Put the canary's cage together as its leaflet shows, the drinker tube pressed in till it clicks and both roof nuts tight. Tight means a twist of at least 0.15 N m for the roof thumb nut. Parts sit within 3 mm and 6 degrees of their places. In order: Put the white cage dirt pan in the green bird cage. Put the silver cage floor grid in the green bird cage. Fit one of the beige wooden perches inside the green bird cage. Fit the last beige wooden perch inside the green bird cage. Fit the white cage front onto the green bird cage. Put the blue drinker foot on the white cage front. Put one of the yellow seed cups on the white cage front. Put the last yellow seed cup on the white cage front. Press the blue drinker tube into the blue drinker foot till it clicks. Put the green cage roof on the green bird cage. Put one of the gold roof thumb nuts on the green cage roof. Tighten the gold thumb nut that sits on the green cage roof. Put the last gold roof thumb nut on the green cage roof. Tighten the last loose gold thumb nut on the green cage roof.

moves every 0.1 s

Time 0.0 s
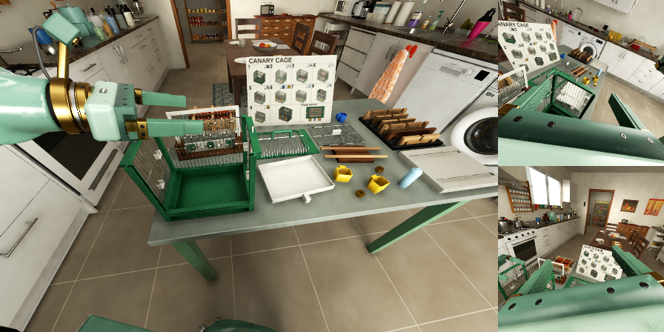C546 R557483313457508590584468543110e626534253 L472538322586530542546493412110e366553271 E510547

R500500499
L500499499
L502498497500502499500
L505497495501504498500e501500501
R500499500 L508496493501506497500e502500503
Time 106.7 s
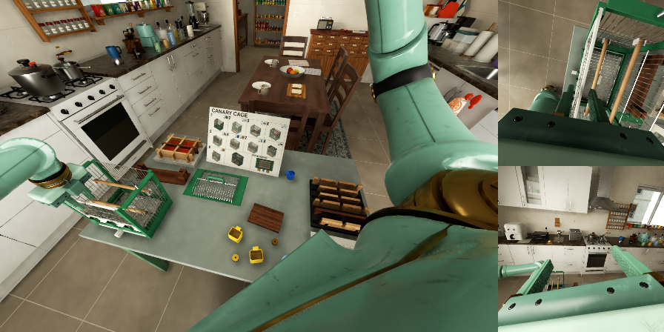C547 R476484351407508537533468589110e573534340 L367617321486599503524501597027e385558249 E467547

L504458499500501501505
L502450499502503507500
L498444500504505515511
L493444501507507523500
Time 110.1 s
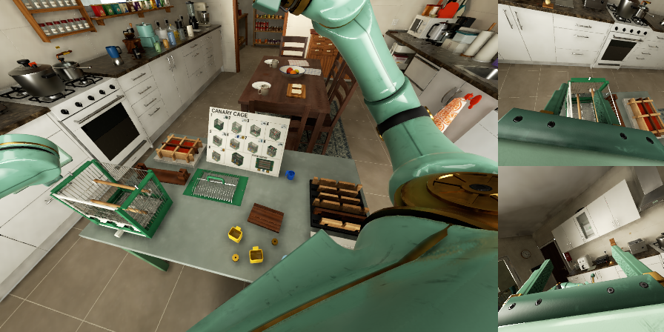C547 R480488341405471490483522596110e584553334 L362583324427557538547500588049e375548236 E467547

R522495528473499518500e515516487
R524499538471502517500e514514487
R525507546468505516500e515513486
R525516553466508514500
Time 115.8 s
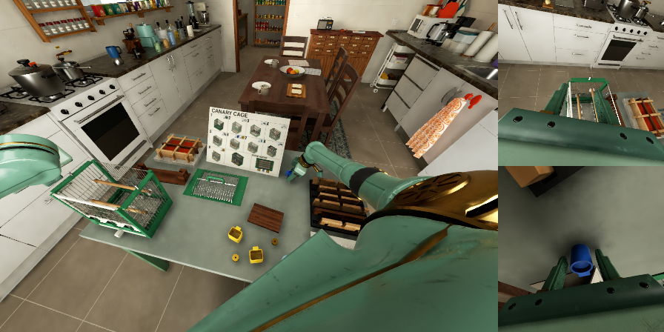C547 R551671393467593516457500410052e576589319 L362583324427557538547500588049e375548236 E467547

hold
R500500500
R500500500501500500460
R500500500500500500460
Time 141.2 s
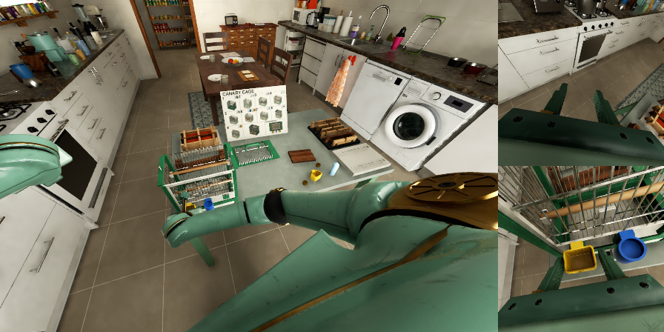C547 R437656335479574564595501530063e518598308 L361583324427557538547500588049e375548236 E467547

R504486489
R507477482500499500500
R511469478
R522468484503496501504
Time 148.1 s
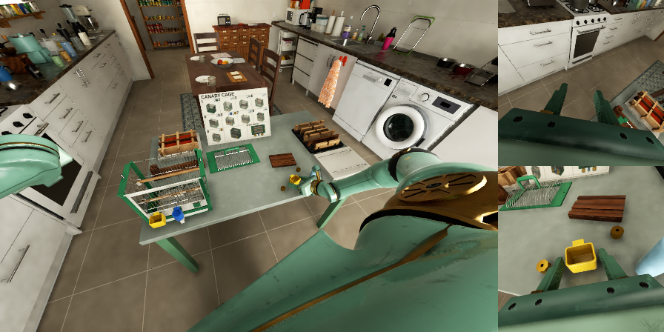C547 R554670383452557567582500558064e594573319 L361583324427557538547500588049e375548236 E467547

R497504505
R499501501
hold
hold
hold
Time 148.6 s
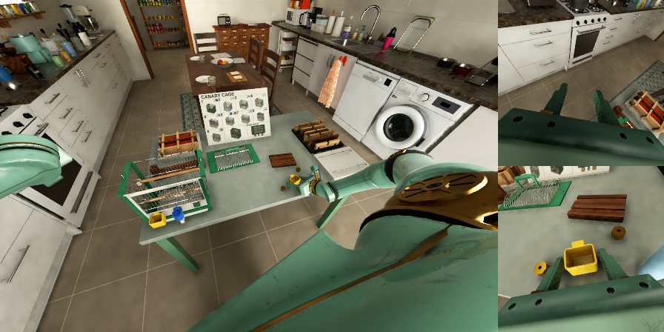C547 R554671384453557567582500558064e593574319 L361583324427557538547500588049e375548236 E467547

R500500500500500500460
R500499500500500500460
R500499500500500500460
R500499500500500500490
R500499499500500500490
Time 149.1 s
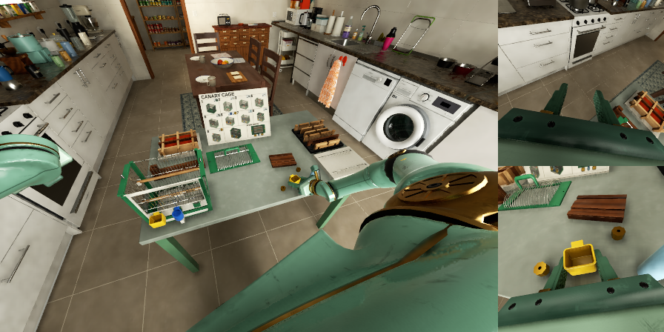C547 R554671384453558567582500558048e593574319 L361583324427557538547500588049e375548236 E467547

R500492499500500500490
R501484500
R500479500
R500478500
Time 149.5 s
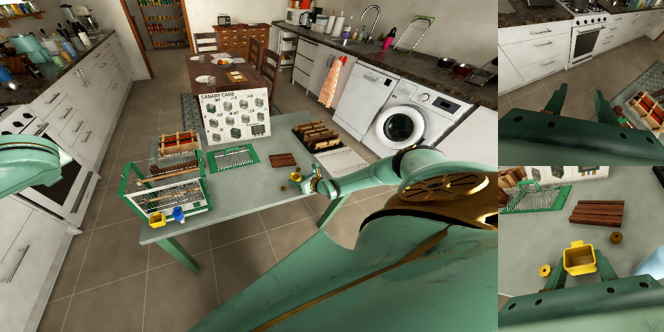C547 R554666384453558567582500557048e596569319 L361583324427557538547500588049e375548236 E467547

R500481499
R500486499
R500493500
R500497500
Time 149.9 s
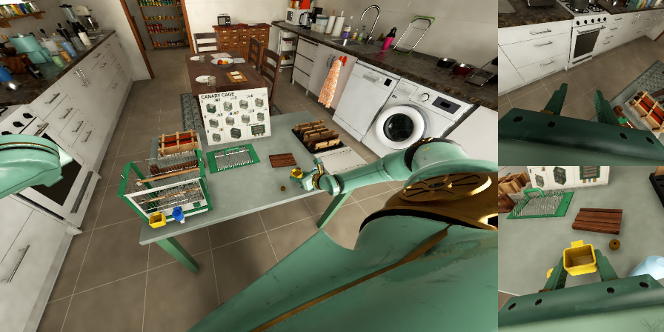C547 R554660384453558567582500558048e599565319 L361583324427557538547500588049e375548236 E467547

hold
hold
hold
R494493491501500502500
R487485482503501505500
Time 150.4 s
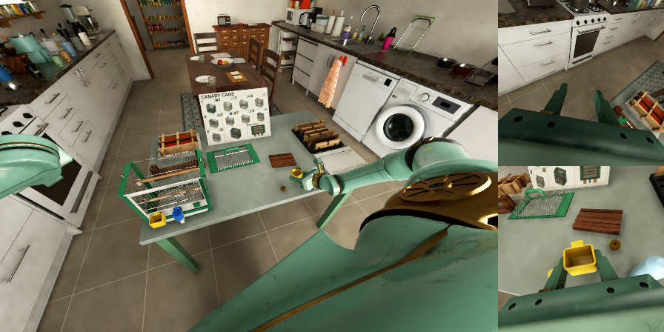C547 R553659383452557567582501558048e600564318 L361583324427557538547500588049e375548236 E467547

R480475471505502507500
R473470462506502510500
R468467458507503511500
R464467458507504511500
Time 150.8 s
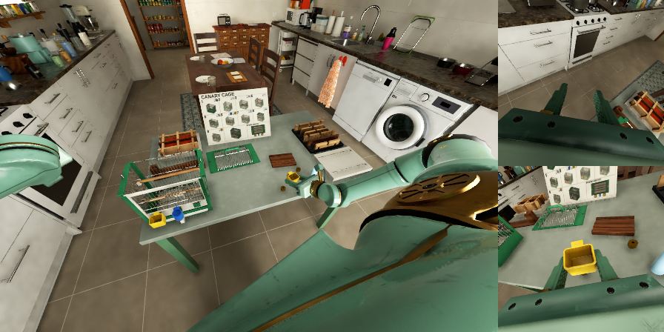C547 R543647369448545573583507555048e605560315 L361583324427557538547500588049e375548236 E467547

R459471460506505510500
R455475462506506510500e491519502
R451480465505507509500
R448484468504508507500
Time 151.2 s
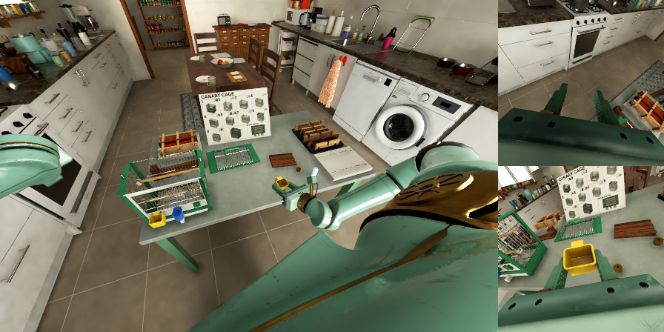C547 R525636353450533580586514548048e602566315 L361583324427557538547500588049e375548236 E467547

R445489471502509505500
R444491472500509503500
R444493473498508500500e457548494
R444495474497507498500
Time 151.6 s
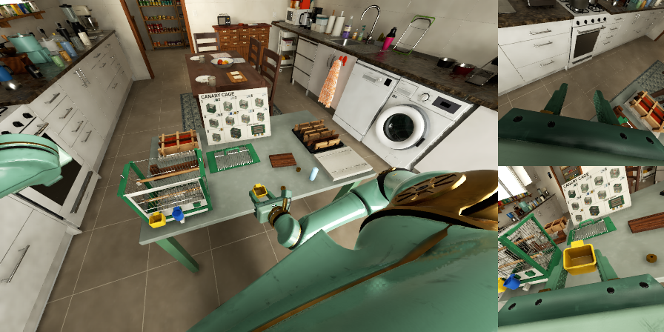C547 R502633342459531586591517537048e587587314 L361583324427557538547500588049e375548236 E467547

R442498477496506496500
R442502480494505495500
R441507485493503494500
R440512489492501492500e437521490
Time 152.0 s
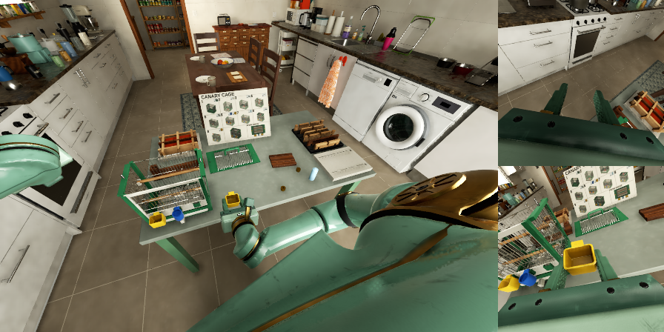C547 R478634334469539586595513529048e563604307 L361583324427557538547500588049e375548236 E467547

R441517494492499491500e437512494
R444520498492498491500e441504496
R451520501493498493500e449499498
R460517502494498494500
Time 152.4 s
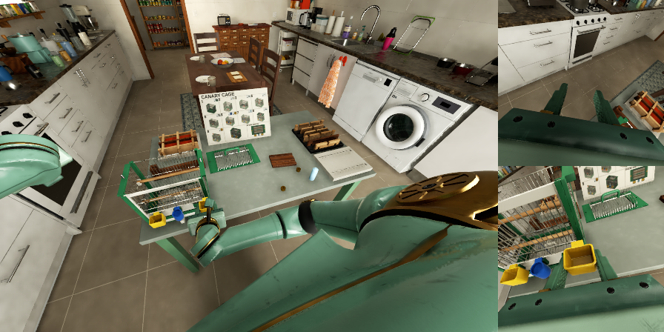C547 R454642333474552581596504529048e539606305 L362583324427557538547500588049e375548236 E467547

R472513502496497495500
R481509502497498497500
R491505501
hold
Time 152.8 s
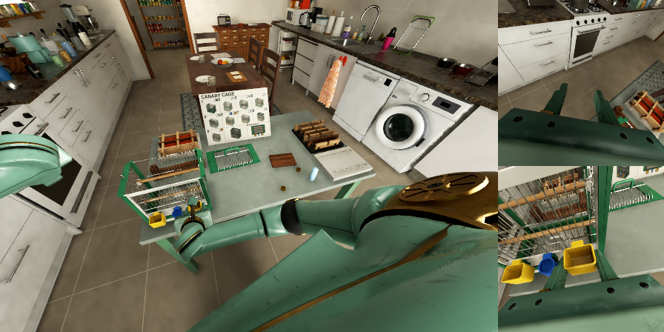C547 R445646333475557578595500531048e529605304 L361583324427557538547500588049e375548236 E467547

hold
hold
hold
R499502506499500500500
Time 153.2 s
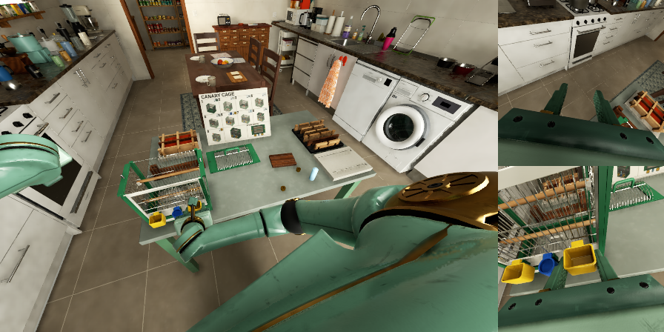C547 R445646333475557578595500531048e529605305 L361583324427557538547500588049e375548236 E467547

R497505511
R497506510499500500500
R499506505
R500503502
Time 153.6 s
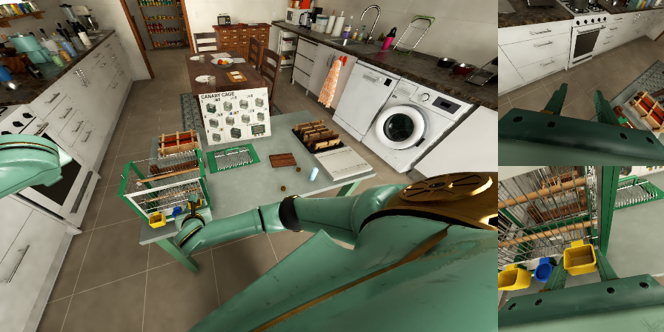C547 R444648337475558578595500531048e528604306 L361583324427557538547500588049e375548236 E467547

hold
hold
hold
R500501500
R500503500
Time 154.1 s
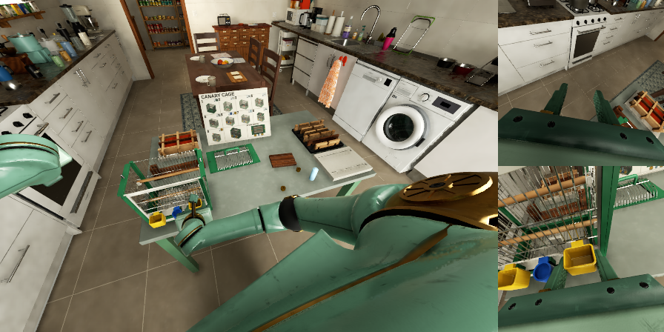C547 R444649337475558578595501531048e528603306 L361583324427557538547500588049e375548236 E467547

R500505500
R500505500
R500505500
R500506500
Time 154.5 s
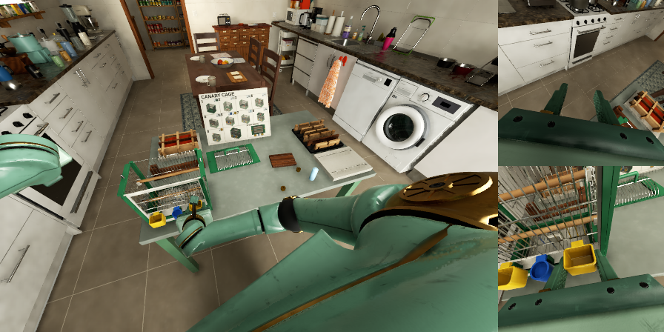C547 R444651337475558578595501531048e528604306 L361583324427557538547500588049e375548236 E467547

R500506500
R501505500
R501505500
R500505500
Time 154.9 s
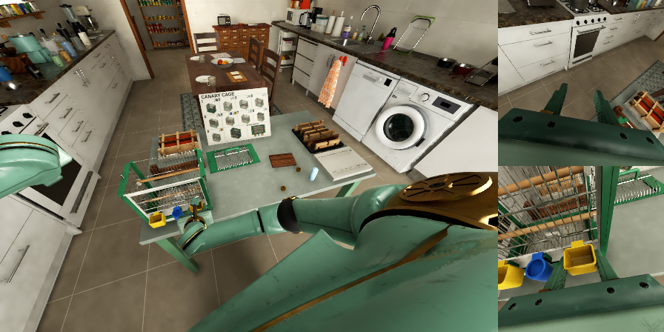C547 R444654337475558578595500531048e527604305 L361583324427557538547500588049e375548236 E467547

R500505500
R500505500
R501504500
R500502500
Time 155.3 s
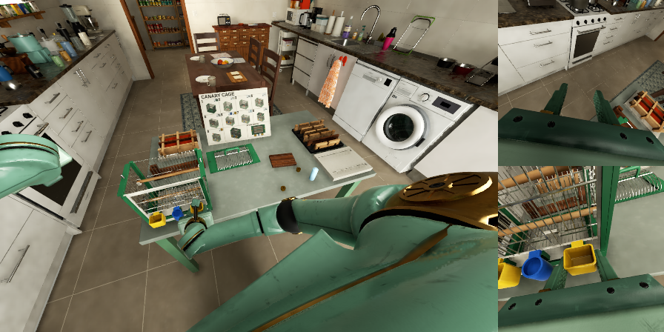C547 R444655337475558578595501531048e527604305 L361583324427557538547500588049e375548236 E467547

hold
hold
R500501500499500500515
hold
hold
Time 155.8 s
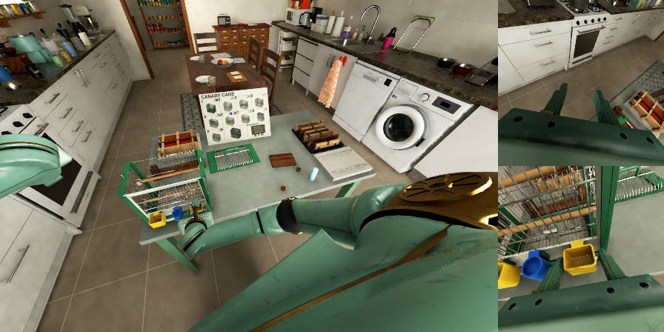C547 R444656337475558577595501531063e527604305 L361583324427557538547500588049e375548236 E467547

R500499500
R501498498
R503492491
R507485483
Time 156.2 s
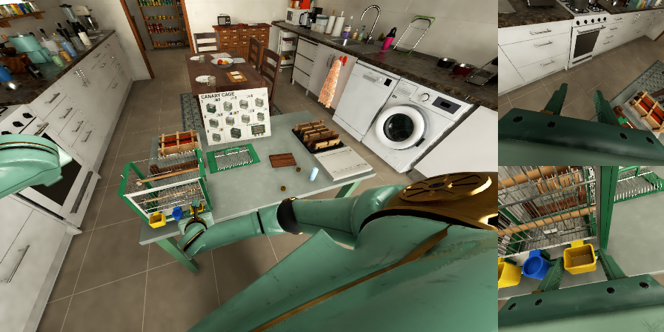C547 R445654336474558577595501531063e528604304 L361583324427557538547500588049e375548236 E467547

R513478475500501500500
R521476472500502500503
R538484478501505500500
R556494488501509499495e542510488
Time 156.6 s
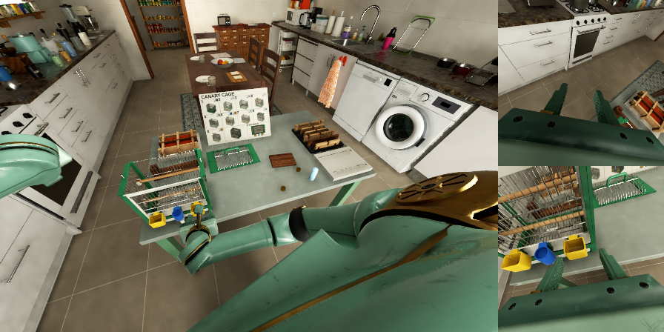C547 R454646326477558578596501528066e537609300 L361583324428557538547500588049e375548236 E467547

R567501496501511499500e549507490
R570504500500512500500
R570505506500512500500
R569505511501513499500
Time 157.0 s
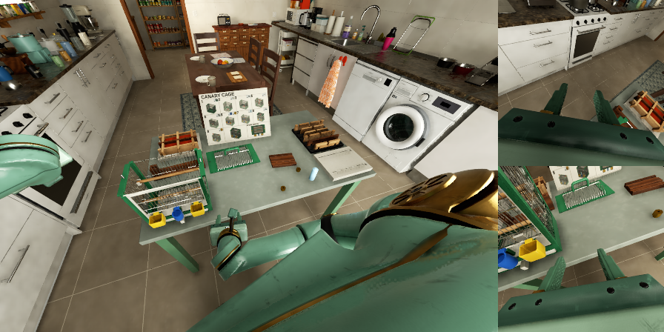C547 R481647326489559580599501513061e558610296 L361583324427557538547500588049e375548236 E467547

R568505516501513499500
R567505520501513499500e546485502
R566505523500513500503e544480506
R566505525500513500500e541478506
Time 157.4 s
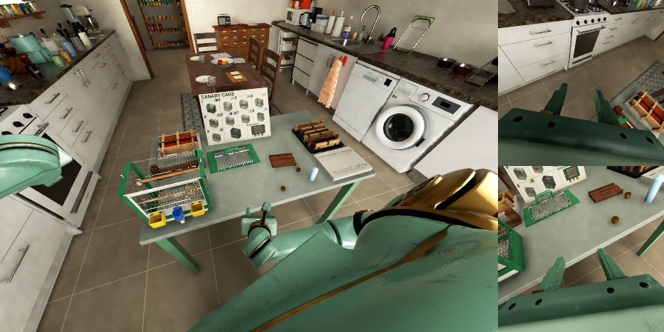C547 R509649333503558581600501495064e577604296 L361583324427557538547500588049e375548236 E467547

R565505527500513499495e538475507
R563505528500513499500
R561504531501513499500
R560504533501513500500
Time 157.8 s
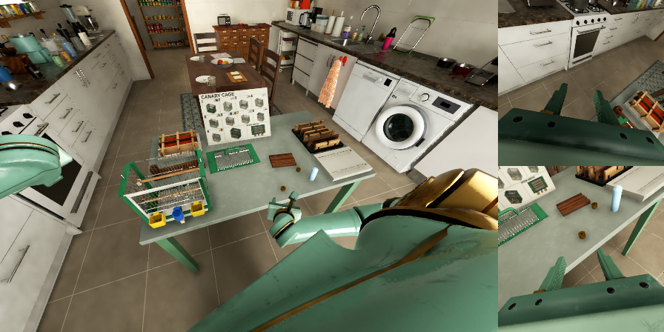C547 R535651345518558579597500477059e592593300 L361583324427557538547500588049e375548236 E467547

R558504537500512500500
R556504539499512500500
R551503543500512499503
R546503544500512499500e504482515
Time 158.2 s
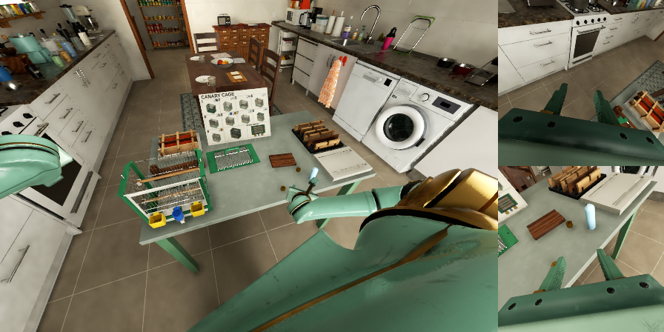C547 R558653361532558575592500461061e599583305 L361583324427557538547500588049e375548236 E467547

R539503541500510500496
R532502536500508500494
R522501526500506500500
R515500517500504500500
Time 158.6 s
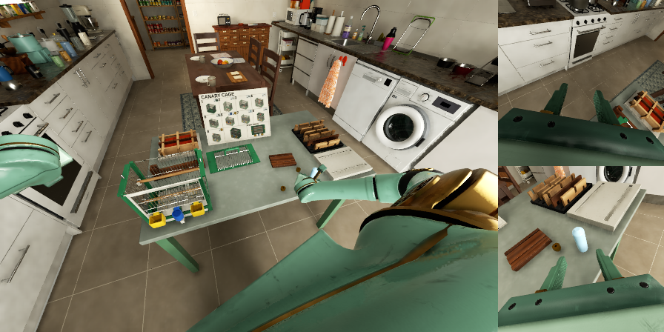C547 R572655377541558571586500450056e599579309 L361583324427557538547500588049e375548236 E467547

R507500508
hold
hold
hold
hold
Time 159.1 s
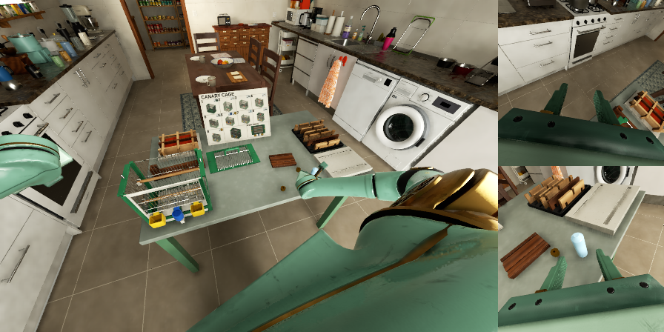C547 R574655379542558570586500448056e599579310 L361583324427557538547500588049e375548236 E467547

R503508506500500500495
R507517513500500500489
R510522519
R510522520
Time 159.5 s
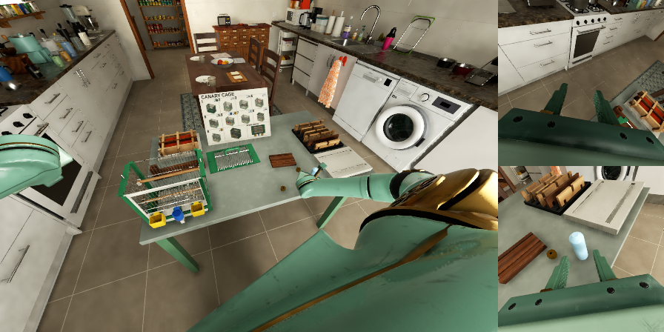C547 R576661384542558570586500448045e595582310 L361583324427557538547500588049e375548236 E467547

R510518518
R509514515501499500500
R507510512
R505507509
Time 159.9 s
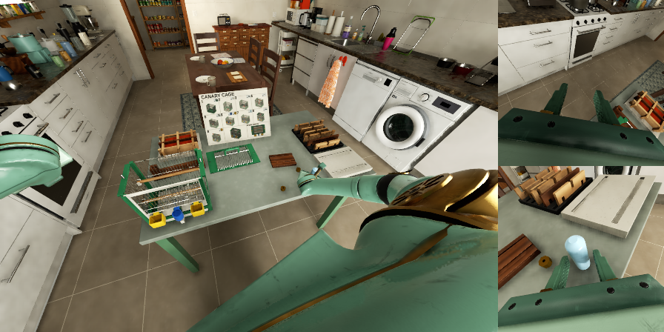C547 R580667391542557571586500449045e590586312 L361583324427557538547500588049e375548236 E467547

R503503505
hold
R500500500
R501500500500500500460
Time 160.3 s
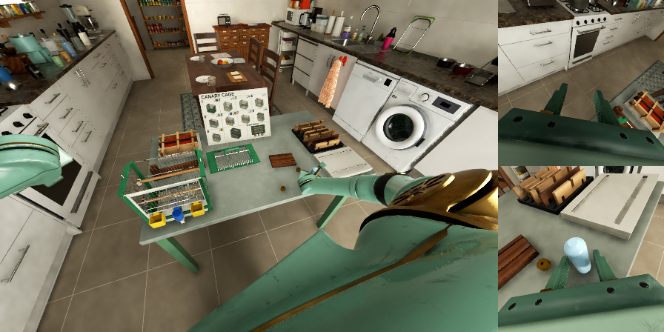C547 R581668392542557571586500449045e589586312 L361583324427557538547500588049e375548236 E467547

R500500500500500500460
R500499499500500500460
R500499499500500500490
R501498500500500500490
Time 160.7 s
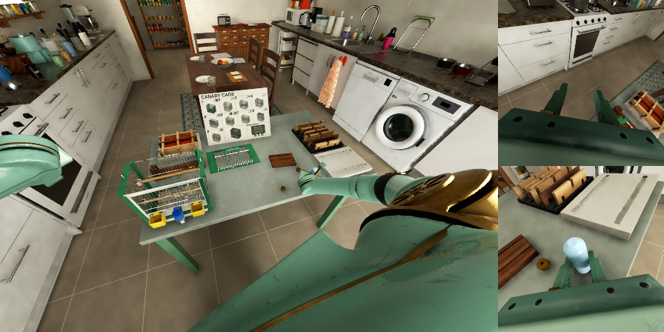C547 R581668392542557571586500449027e589586312 L361583324427557538547500588049e375548236 E467547

R500492500500500500490
R500484500
R500479500
R500478500
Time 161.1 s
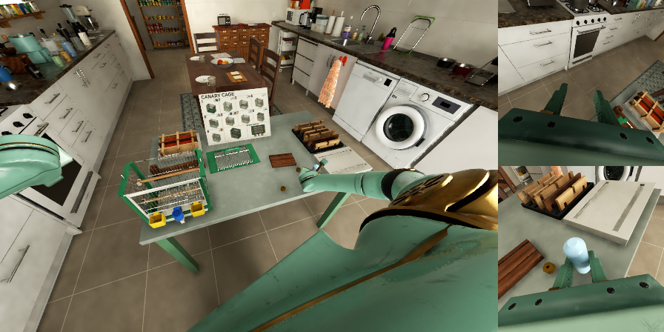C547 R581662392542557571586500449027e593583312 L361583324427557538547500588049e375548236 E467547

R500482500
R501487500
R501493500
hold
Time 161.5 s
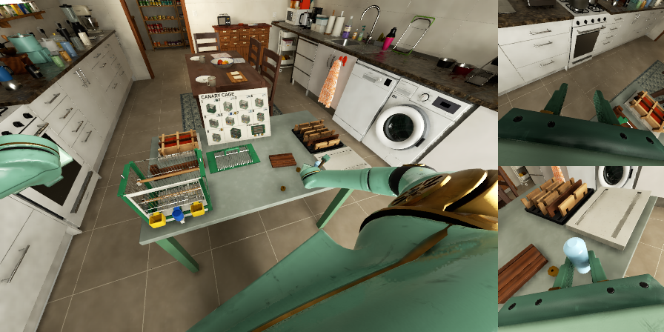C547 R581657392542557571586500449027e596579313 L361583324427557538547500588049e375548236 E467547

hold
R491494491500498500500
R481487482500495500500
R471480472500491500500
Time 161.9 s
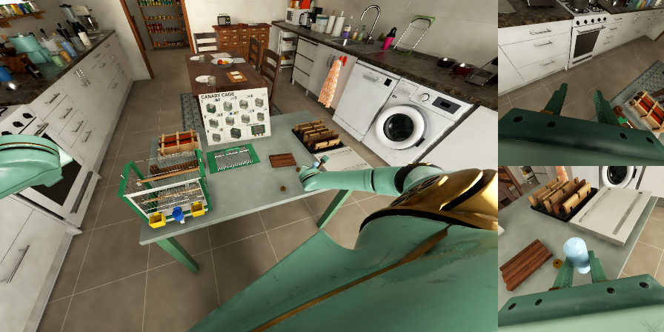C547 R576654387538557572588500453027e598578312 L361583324427557538547500588049e375548236 E467547

R464476466500489500500
R457474462500488500500
R453474462500487500500
R450476463501486500500
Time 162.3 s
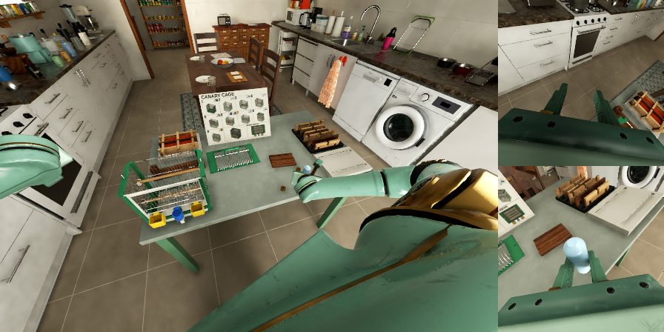C547 R558643372524558578595500470027e602573310 L361583324427557538547500588049e375548236 E467547

R449478463501486500500e497506499
R447480464500486500500
R444482466500485500500
R442484467500485500500
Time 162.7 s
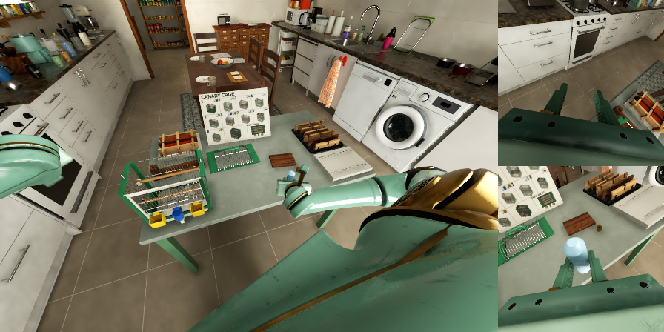C547 R535635357508558581600500490027e600578309 L361583324427557538547500588049e375548236 E467547

R441485468501485500500
R440487470501485500500
R439489471500484500500
R437491472500484501500
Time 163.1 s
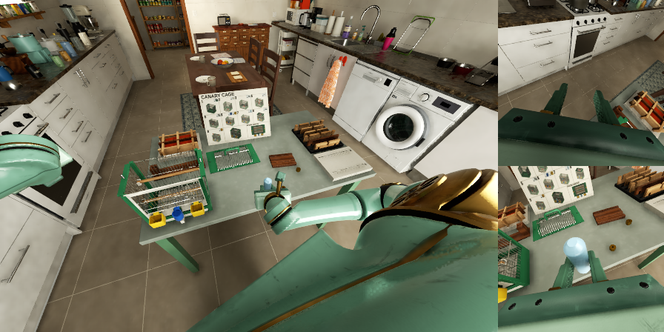C547 R510630345491557581599500512027e589591307 L361583324427557538547500588049e375548236 E467547

R437492473500485501500e460525502
R437494474500485500500
R436496475500484500500
R435498477500484500500
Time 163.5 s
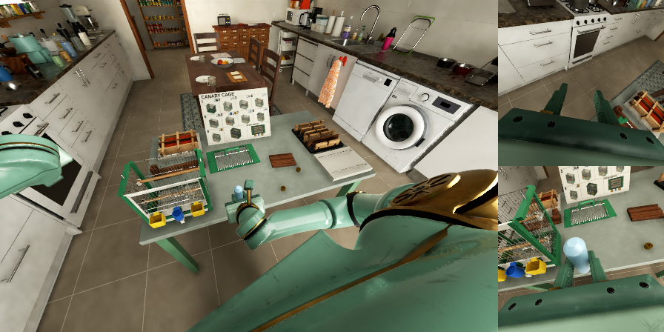C547 R484628334473557578594499533027e571601308 L361583324427557538547500588049e375548236 E467547

R435499478499485501500
R435501480499485501500
R434503482499485501500
R434506485500485500500e452495511
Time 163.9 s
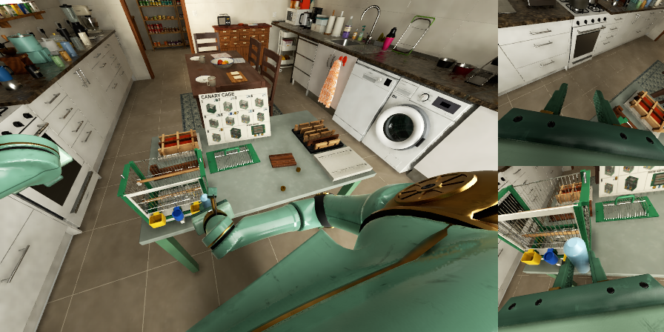C547 R456629327458557571586500551027e551604309 L361583324427557538547500588049e375548236 E467547

R434509488500485500500
R436512491499485500500
R438514493499486501500
R445514495499488501500
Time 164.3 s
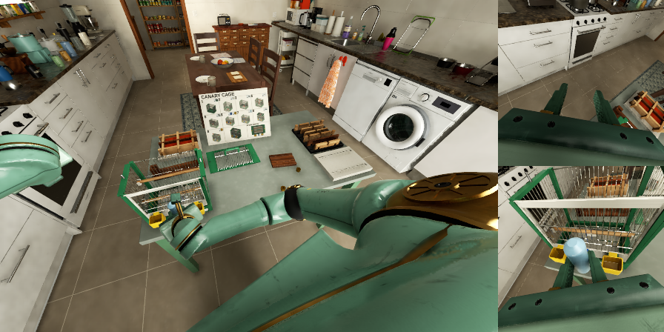C547 R430634323445557561574500567027e531600312 L361583324427557538547500588049e375548236 E467547

R455512497499490500500
R468508498499493500500
R479505499499495500500
R489503500
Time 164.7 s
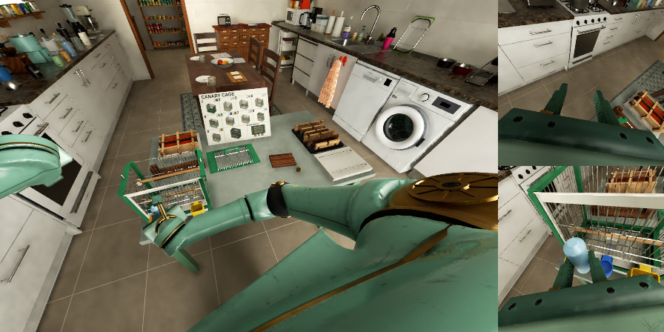C547 R417637322440557555567500574027e519596312 L361583324427557538547500588049e375548236 E467547

hold
hold
hold
hold
R506502504500500501500
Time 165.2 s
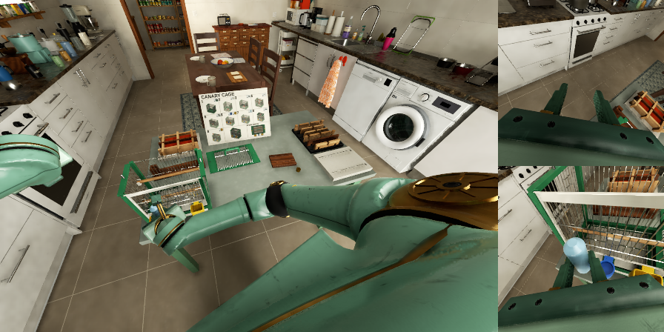C547 R417637322439557555567500574027e519596312 L361583324427557538547500588049e375548236 E467547

R511505509501500501500
R514506512
R514506512501500501500
R514506512
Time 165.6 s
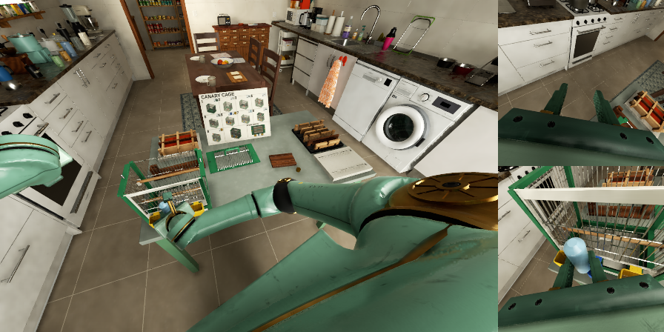C547 R422640327438556556567500574027e524596315 L361583324427557538547500588049e375548236 E467547

R512506511501500501500
R508506507
R505506504
R502504501
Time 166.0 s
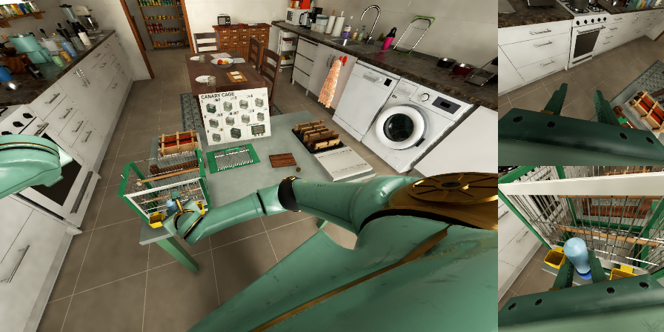C547 R425642330438555556567500574027e528596316 L361583324427557538547500588049e375548236 E467547

hold
R500500499
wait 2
R500499500
hold
R500498500
